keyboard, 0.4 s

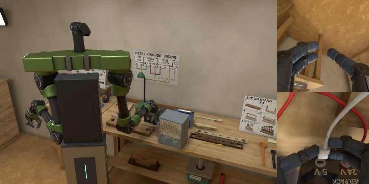R 163 1144 1825, 4 95 30, -98 -2 19, 9, tips 0 -13 128, 12 12 130, -12 14 130. L -798 1043 1650, -5 95 31, -99 0 -15, 15, tips 0 17 145, 12 -16 146, -12 -16 146. Base. Camera 2030, 0 42 91, 100 0 0

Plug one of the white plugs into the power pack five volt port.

R> d6 f4 w11 i3 l1 x9
